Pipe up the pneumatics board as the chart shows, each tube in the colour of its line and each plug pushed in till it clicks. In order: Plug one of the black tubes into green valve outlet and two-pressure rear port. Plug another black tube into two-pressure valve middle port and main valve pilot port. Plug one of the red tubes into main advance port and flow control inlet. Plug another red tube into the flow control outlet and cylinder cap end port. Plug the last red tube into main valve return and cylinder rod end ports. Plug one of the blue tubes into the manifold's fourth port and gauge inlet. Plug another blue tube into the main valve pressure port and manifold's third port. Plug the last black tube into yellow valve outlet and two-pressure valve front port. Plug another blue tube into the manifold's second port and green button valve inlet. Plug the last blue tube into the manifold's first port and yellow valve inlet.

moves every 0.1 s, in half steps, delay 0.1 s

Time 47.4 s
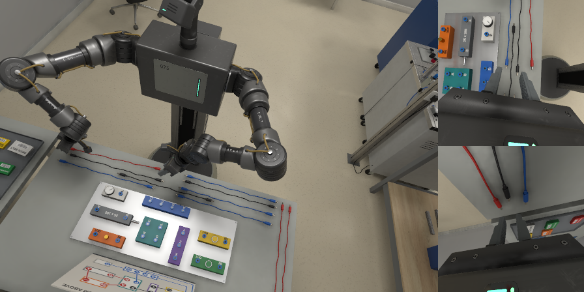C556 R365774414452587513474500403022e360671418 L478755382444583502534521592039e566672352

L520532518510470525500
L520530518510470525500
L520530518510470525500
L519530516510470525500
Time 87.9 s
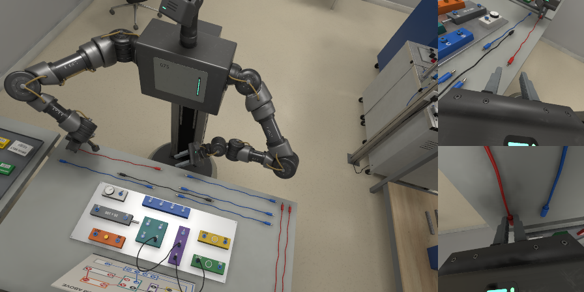C556 R369784421454588509482500402012e358679419 L490774404415550486484500599039e607731385

R553450489498496467500
R559448487498496462500
R562448487498496462500
R563448489498496462500
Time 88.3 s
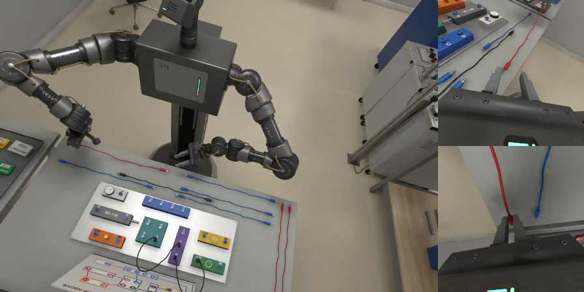C556 R380774418475597507484503401012e351669430 L490774404415550486484500599039e607731384

R563448489498494460500
R563448489498494460500
R565446488498496460500
R567446487498496462500e479498547
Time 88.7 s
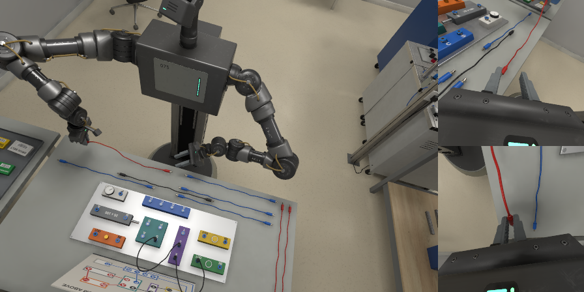C556 R391764416499600505489505401012e346665439 L490775404415550486484500599039e607731384

R571446486498496462500
R582446483498496462500
R591444479498496462500
R599444476499494464500
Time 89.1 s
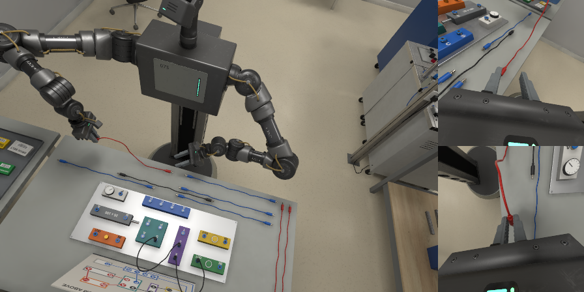C556 R406753414525597503493505400012e343664446 L490774404415550486484500599039e607731384

R606444476499494464500e510490476
R606444476499496464500
R607444478499496464500
R607444478499496464500
